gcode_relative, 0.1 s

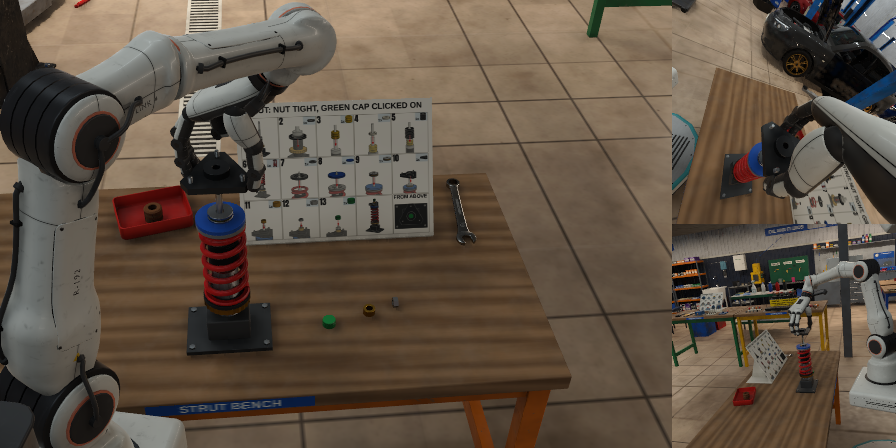R 520 -97 1077, 0 0 -100, 29 96 0, 96, tips 22 9 177, 34 126 178, 9 126 178, -14 61 80, -31 59 72. Base. Camera -550 -407 1861, 77 9 -63, 13 -99 2

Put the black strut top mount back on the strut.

G91 G1 X0.7 Y-0.4 Z-3.4 A-0.5 B-0.1 C0.5 S81.4
